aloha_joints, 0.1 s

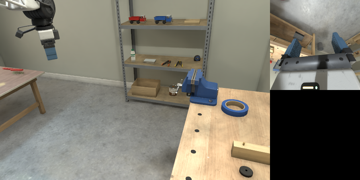R joints -54 -12 31 93 0 68 54, 419 557 1185, 0 0 -100, 0 100 0, 94. Camera 436 -349 1425, 33 82 -47, 91 -40 -6
[-0.949, -0.206, 0.536, 1.617, 0.000, 1.194, 0.948, 1.00]

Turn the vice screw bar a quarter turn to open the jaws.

[-0.949, -0.206, 0.536, 1.617, 0.000, 1.194, 0.948, 1.00]
